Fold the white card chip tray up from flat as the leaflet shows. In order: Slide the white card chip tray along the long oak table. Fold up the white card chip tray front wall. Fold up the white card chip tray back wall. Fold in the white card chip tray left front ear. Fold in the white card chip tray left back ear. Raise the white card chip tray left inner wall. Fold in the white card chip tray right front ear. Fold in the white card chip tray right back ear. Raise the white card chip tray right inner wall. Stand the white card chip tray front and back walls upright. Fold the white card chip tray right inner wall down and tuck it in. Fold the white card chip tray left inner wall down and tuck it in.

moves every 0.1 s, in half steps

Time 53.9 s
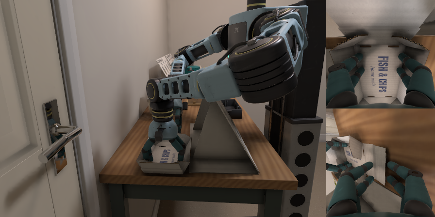C515 R508582466490577437511564576029t519477631i519522631m481522631r481476631e529518572 L499585410500600499401500515075t519546631i519454631m481454631r481546631e543512351

R497506482
R496504478m500504501
R496500478i500504501 Lm500508502r500497501
R496498478i500504501m500504501 Lt500501500
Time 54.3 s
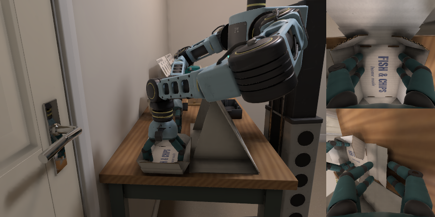C515 R508582464490576435511565575030t519477631i519523631m481523631r481476631e528519571 L499585410500600499401500515075t519546631i519454631m481454631r481546631e543512351

R495494480 Lr500496501
R496486484 Lm500509501
R496482484
R495478482501500498500i500499500m500499500
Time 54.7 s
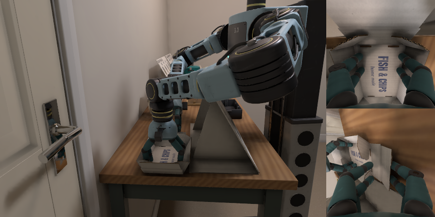C515 R507580460490576435511566575033t519477631i519526632m481526632r481476631e527520569 L499585410500600500401501515075t519546631i519454631m481454632r481546631e543512351

R495472474509500498500i500498499m500498499e471484473 Lr500496500
R494464465518500497500i500497499m500497499
R492456456526498497500
R490454449528500496500m500497500 Lm500509500
